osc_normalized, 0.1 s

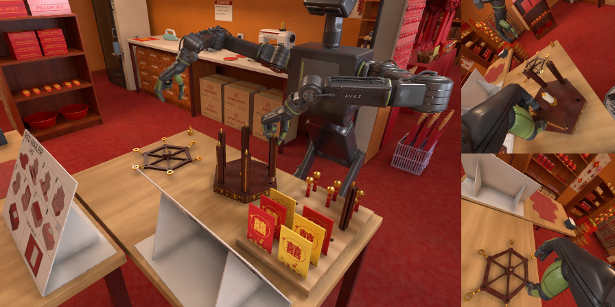R 522 -400 244, 1 1 -100, 86 -51 0, 52, tips 15 13 124, 24 81 126, 6 80 125, -10 40 66, -21 39 59. L 449 49 182, 0 -1 -100, -19 98 -1, 6, tips 15 -31 124, 16 -59 126, 6 -45 63, -10 -42 56, -22 -42 51. Base. Camera 1169 530 626, -63 -59 -50, -68 73 0

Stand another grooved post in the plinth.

[0.000, 0.000, 0.000, 0.000, 0.000, 0.000, -0.09, 0.000, 0.000, 0.000, 0.000, 0.000, 0.000, 0.000, 0.000, 0.000, 0.000, 0.000, 0.000, 0.000, 0.000, 0.000, 0.000, 0.000, 0.000, 0.000, 0.000, 0.000, 1.00, 0.000, 0.000, 0.000, 0.000, 0.000, 0.000, 0.000, 0.000, 0.000, 0.000, 0.000, 0.000, 0.000, 0.000, 0.000, 0.000, 0.000, 0.000]
